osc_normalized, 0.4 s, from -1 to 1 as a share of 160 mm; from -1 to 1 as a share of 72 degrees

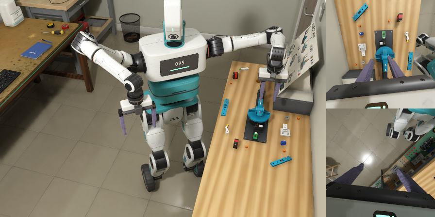R 392 -283 1063, 0 0 -100, 0 100 0, 128. L 385 384 1043, 0 0 -100, -48 -88 0, 53. Base. Camera 1429 -456 2110, -72 20 -67, 30 95 -4

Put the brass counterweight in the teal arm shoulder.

[0.001, 0.003, 0.000, 0.000, 0.000, 0.000, -1.00, -0.006, 0.002, -0.001, 0.000, 0.000, 0.007, 0.17, 0.000, 0.000, 0.159]
